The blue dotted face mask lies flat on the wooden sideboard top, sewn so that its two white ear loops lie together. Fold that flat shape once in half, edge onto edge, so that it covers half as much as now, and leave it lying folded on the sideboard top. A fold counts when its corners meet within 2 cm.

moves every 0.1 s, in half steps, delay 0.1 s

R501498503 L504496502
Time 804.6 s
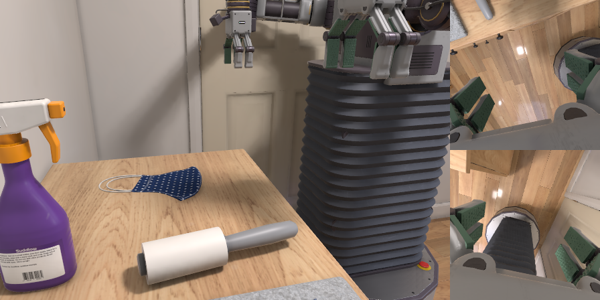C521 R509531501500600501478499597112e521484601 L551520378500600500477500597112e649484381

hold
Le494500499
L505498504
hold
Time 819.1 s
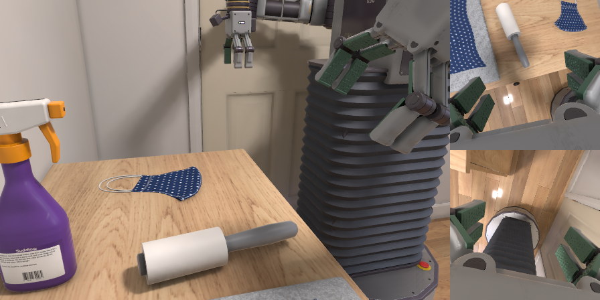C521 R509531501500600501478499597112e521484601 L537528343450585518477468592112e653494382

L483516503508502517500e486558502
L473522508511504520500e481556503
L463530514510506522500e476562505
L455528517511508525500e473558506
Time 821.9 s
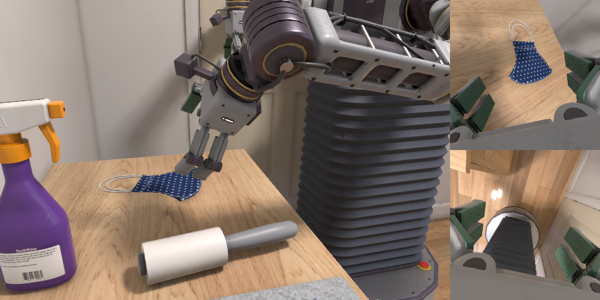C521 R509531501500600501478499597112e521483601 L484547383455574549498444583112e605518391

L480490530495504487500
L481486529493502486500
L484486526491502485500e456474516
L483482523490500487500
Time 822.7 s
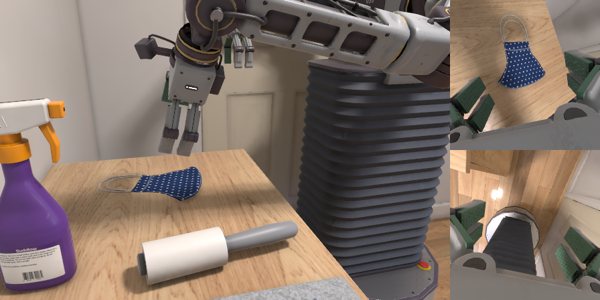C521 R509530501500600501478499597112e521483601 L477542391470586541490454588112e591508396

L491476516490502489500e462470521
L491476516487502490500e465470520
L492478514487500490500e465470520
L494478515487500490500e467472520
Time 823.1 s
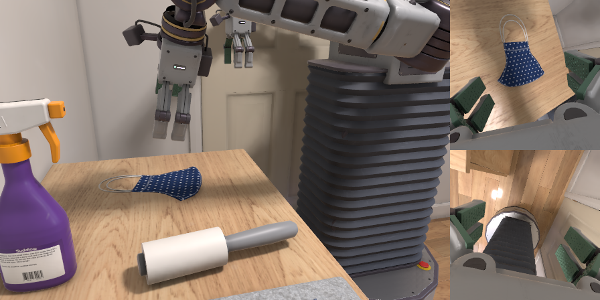C521 R509531501500600501478499597112e521484601 L474538394478592533487464592112e585503398

L494478515486502492500e469474521
L494480515484504491500e467472525
L493484516484504491500e469472526
L495488515486504492500e470476524
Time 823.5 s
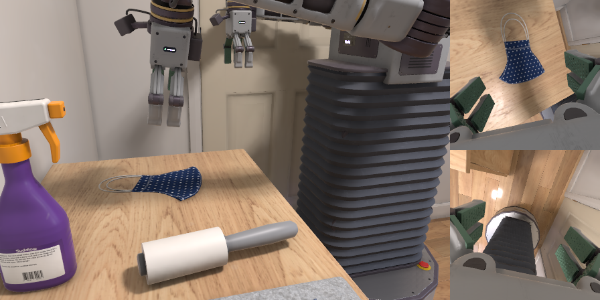C521 R509530501500600501478499597112e521483601 L472535396485596524487475596112e580497401

L497490516486506492500e472480525
L498492514486506492500e469480526
L498494514487508494500e472484523
L498496514487508494500e477484523
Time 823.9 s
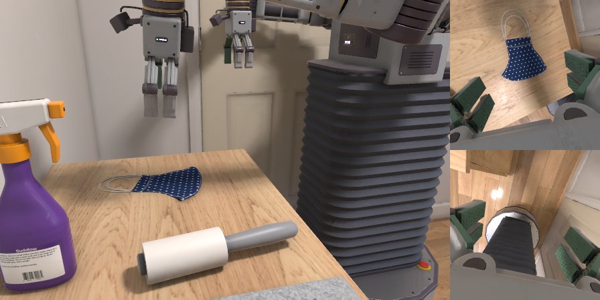C521 R509530501500600501478499597112e521483601 L472534399490598516490483598112e576493405

L499496513487508494500e474486524
L499496513489508495500e478486521
L501500512491506496500
L500498511491506496500
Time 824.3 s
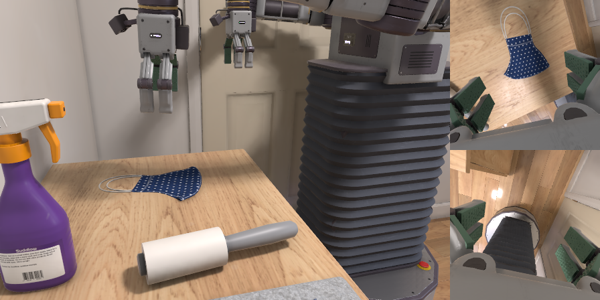C521 R509531501500600501478499597112e521483601 L471534401495600508496492600112e574491407

L500500511492506494500
L500500511493506497500
R501498503 L502500510493506497500
L503498508495504498500e486490516
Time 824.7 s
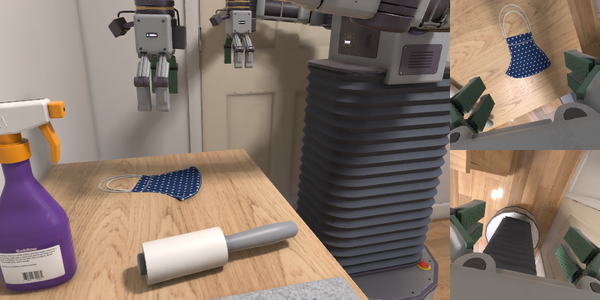C521 R509531501500600501478499597112e521483601 L470535402498600503499497600112e572490409

L501496507496504498500
L502496505496504498500
L502498505496504498500
L502498505
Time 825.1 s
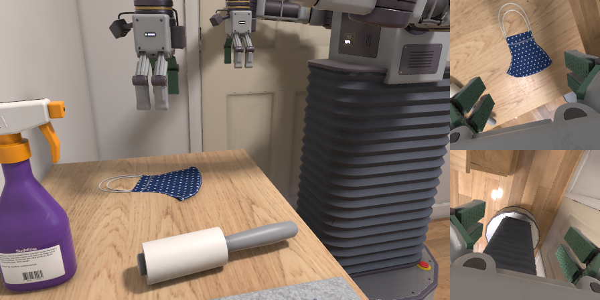C521 R509531501500600501478499597112e521483600 L470535403500600501503499600112e571489410

L503496503498500499500
hold
hold
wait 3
L506498501
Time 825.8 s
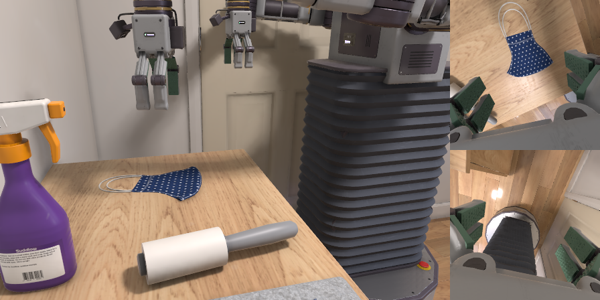C521 R509531501500600501478499597112e521483601 L470535403500600500502500600112e571489410

L509498500
hold
hold
hold
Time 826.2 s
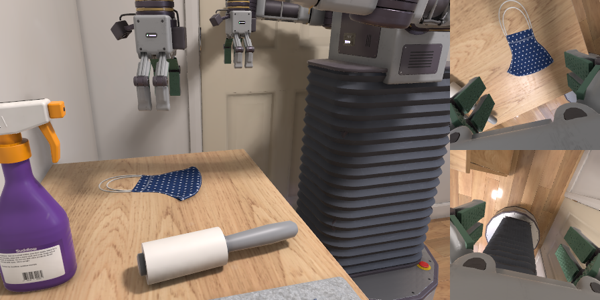C521 R509531501500600501478499597112e521483601 L471536402500600500502500600112e572489409

L503518503500500500475
L505540502500498500460
L507570503500498500460
L505584504499496502460
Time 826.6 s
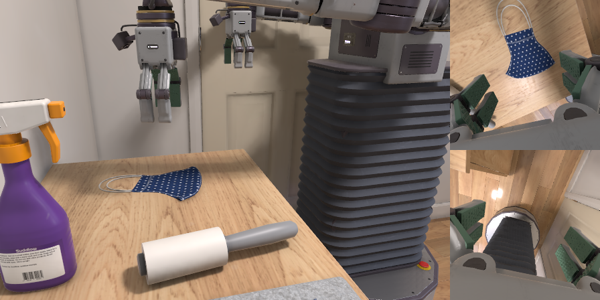C521 R509531501500600501478499597112e521483601 L471544402500600500501500600084e572493409

L505598504497496501460e498540505
L505592502498498499470e493534512
L505574502500498500500e490528513
L503548503
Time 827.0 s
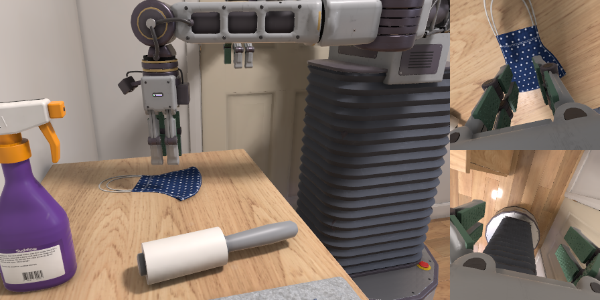C521 R509531501500600501478499597112e521483601 L472563403501600500499500600034e573500409

L503522503
hold
hold
hold
L503498503500502500500
